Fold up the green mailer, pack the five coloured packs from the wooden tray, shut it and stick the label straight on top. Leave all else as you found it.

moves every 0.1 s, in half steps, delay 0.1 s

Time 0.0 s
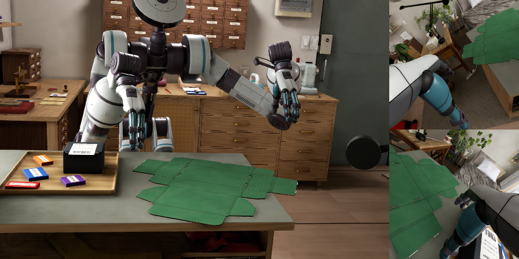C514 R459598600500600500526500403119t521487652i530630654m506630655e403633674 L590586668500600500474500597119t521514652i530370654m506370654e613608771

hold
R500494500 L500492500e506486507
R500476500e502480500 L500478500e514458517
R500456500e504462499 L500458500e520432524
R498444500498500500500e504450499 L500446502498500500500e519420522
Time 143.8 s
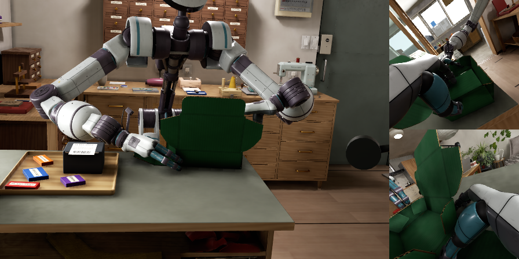C514 R489622620581551528539488409119t525468644i530605655m506638650e353595709 L547603635468595498595532505052t521478653i530405654m506407654e611593736

Lm500498501
hold
Lm500498501
Ri500489500 Li501500501
hold
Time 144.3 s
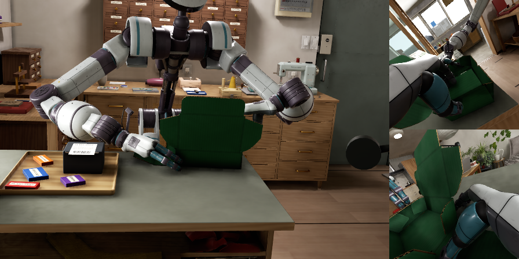C514 R489622620581552528539488409119t525467644i530605655m506638650e353595709 L547603634468595498595532505052t521478653i529406654m506406654e611593736

hold
Rt490498498i500488499 Lm499499501
Ri500485498 Lm499499500
Rt490498498i500483497 Lm499500500
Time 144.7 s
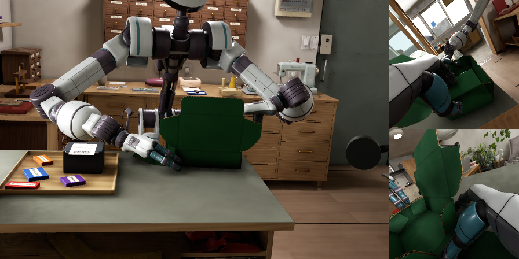C514 R489622620581551527538488408119t524464642i530597655m506638650e353595709 L547603634468595498595532505053t521478653i530405655m506404655e610593736

Rt491499498i500484497
Rt492498498i500488498
Rt493498497i500495499 L500502500m500501500
Li499500499
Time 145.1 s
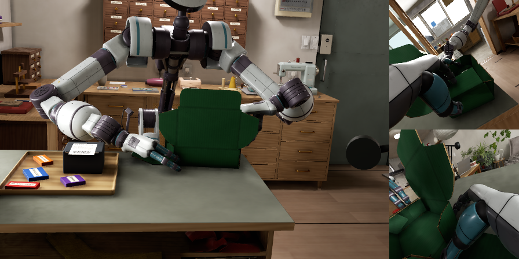C514 R489622620581552527539488409119t524461640i530587653m506638650e353595709 L547603634468595498595532505053t521478653i530405655m505404655e610593736

hold
Rt493498498i500510502
Rt493497497i499516502 Lm501502499
Rt493497496i499519501 L498504500
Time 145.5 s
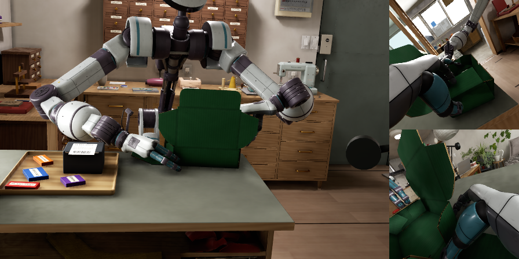C514 R489622620581552527539487409119t524460639i530591654m506638650e353595709 L547603635468595498595532505053t521478653i529406654m505404655e611593736

Ri499514500 L491506504500502500500
Rt494497497i500498500 L485508507m500501500
Rt495498497i501490500 L483510508502504500500i501500501
Rt495498497i501489500 L485512505m500500501
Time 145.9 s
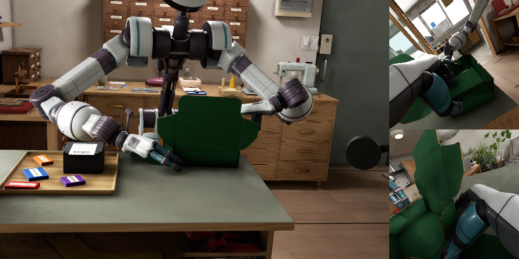C514 R489622620581552527539487409119t523457636i529604655m506638650e353595709 L545603636468595498595532504052t521478653i529405654m506406654e610594736

Rt495498497i500494500 L487514505
Rt495498497 L489516504502502498500
L491518506501502496500m501499501
Rt496499498 L493522504501502494500m501498502
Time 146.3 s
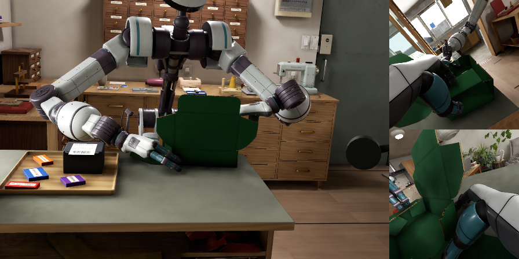C514 R489622620581552527539487409119t523455633i530595655m506638650e353596709 L543604636468595499595532503052t521478653i530405655m506407653e609595736

L495524505
L497526505503502493500m500497503
Rt497499499
Rt498499499 Lm501497503
